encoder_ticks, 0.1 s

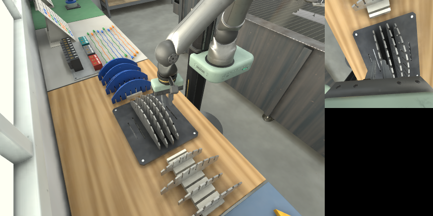R joints 35 34 -44 103 28 54 -80, 232 -467 158, 0 0 -100, -19 -98 0, 16. Torso joints 563. Base. Camera 662 -721 674, -59 32 -74, 49 87 -2
2443,2431,1551,3225,2370,2664,1140,16,563,0,0,2048

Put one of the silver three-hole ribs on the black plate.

2367,2484,1518,3167,2415,2706,1343,16,563,0,0,2048
